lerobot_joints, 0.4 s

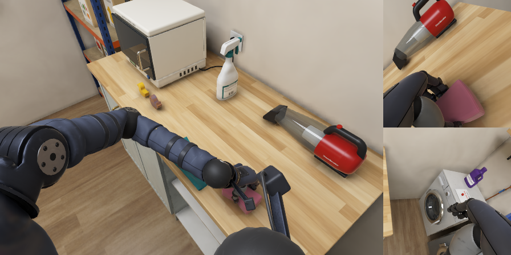R joints 111 7 -92 89 -106 86 -97, 546 75 1253, 0 0 -100, 100 0 0, 96, tips 15 -12 123, 21 106 124, 4 106 125, -13 107 122, -28 104 102. L joints 8 56 -23 109 18 -80 77, 479 422 923, 0 1 -100, -71 -70 -1, 45, tips 17 -11 125, 21 -72 126, 4 -70 126, -13 -67 122, -28 -66 109. Torso joints 817. Camera 410 14 1651, -14 67 -73, 99 15 -5
{"right_j1.pos": 110.9, "right_j2.pos": 6.9, "right_j3.pos": -91.8, "right_j4.pos": 88.8, "right_j5.pos": -105.9, "right_j6.pos": 86.0, "right_j7.pos": -97.3, "right_grip.pos": 100, "right_thumb_x.pos": 14.9, "right_thumb_y.pos": -12.0, "right_thumb_z.pos": 123.1, "right_index_x.pos": 21.1, "right_index_y.pos": 105.6, "right_index_z.pos": 124.2, "right_middle_x.pos": 3.9, "right_middle_y.pos": 106.3, "right_middle_z.pos": 125.3, "right_ring_x.pos": -12.6, "right_ring_y.pos": 106.7, "right_ring_z.pos": 121.6, "right_little_x.pos": -28.2, "right_little_y.pos": 104.3, "right_little_z.pos": 102.2, "left_j1.pos": 7.8, "left_j2.pos": 56.2, "left_j3.pos": -23.4, "left_j4.pos": 109.5, "left_j5.pos": 17.7, "left_j6.pos": -79.9, "left_j7.pos": 76.9, "left_grip.pos": 47, "left_thumb_x.pos": 17.2, "left_thumb_y.pos": -11.0, "left_thumb_z.pos": 124.6, "left_index_x.pos": 20.9, "left_index_y.pos": -71.7, "left_index_z.pos": 125.9, "left_middle_x.pos": 3.5, "left_middle_y.pos": -70.5, "left_middle_z.pos": 126.0, "left_ring_x.pos": -13.0, "left_ring_y.pos": -66.7, "left_ring_z.pos": 122.1, "left_little_x.pos": -27.6, "left_little_y.pos": -66.2, "left_little_z.pos": 109.2, "t1.pos": 816.8}

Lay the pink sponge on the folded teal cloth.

{"right_j1.pos": 110.9, "right_j2.pos": 6.9, "right_j3.pos": -91.8, "right_j4.pos": 88.8, "right_j5.pos": -105.9, "right_j6.pos": 86.0, "right_j7.pos": -97.3, "right_grip.pos": 100, "right_thumb_x.pos": 14.9, "right_thumb_y.pos": -12.0, "right_thumb_z.pos": 123.1, "right_index_x.pos": 21.1, "right_index_y.pos": 105.6, "right_index_z.pos": 124.3, "right_middle_x.pos": 3.9, "right_middle_y.pos": 106.3, "right_middle_z.pos": 125.3, "right_ring_x.pos": -12.6, "right_ring_y.pos": 106.7, "right_ring_z.pos": 121.6, "right_little_x.pos": -28.2, "right_little_y.pos": 104.3, "right_little_z.pos": 102.2, "left_j1.pos": 3.6, "left_j2.pos": 56.1, "left_j3.pos": -23.7, "left_j4.pos": 116.7, "left_j5.pos": 14.9, "left_j6.pos": -83.9, "left_j7.pos": 81.3, "left_grip.pos": 32, "left_thumb_x.pos": 15.5, "left_thumb_y.pos": -20.4, "left_thumb_z.pos": 124.0, "left_index_x.pos": 20.9, "left_index_y.pos": -67.8, "left_index_z.pos": 124.8, "left_middle_x.pos": 3.6, "left_middle_y.pos": -68.5, "left_middle_z.pos": 125.6, "left_ring_x.pos": -12.1, "left_ring_y.pos": -64.0, "left_ring_z.pos": 121.3, "left_little_x.pos": -27.6, "left_little_y.pos": -65.6, "left_little_z.pos": 109.2, "t1.pos": 816.7}
